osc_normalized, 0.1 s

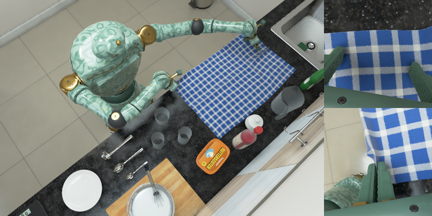R 395 226 23, -1 51 -86, 100 0 0, 3. L 496 788 17, 17 48 -86, 94 -33 0, 99. Camera 807 -209 1280, -26 21 -94, 64 77 -1

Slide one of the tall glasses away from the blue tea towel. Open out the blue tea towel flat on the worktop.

[0.000, 0.000, 0.000, 0.000, 0.000, 0.000, 1.00, 0.000, 0.000, 0.000, 0.000, 0.000, 0.000, -0.80]
